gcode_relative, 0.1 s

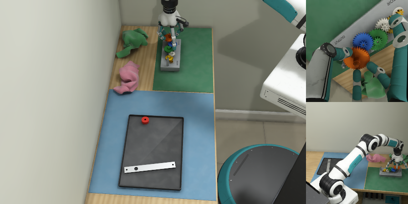R 739 -39 93, 0 0 -100, 85 53 0, 41, tips 0 -28 146, 89 -29 145, 17 23 147, -17 24 146, -89 -29 145. Camera -72 1106 1307, 40 -49 -78, -80 -60 -3

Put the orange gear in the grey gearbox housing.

G91 G1 X0.0 Y0.3 Z-1.0 A0.0 B0.0 C0.0 S25.9
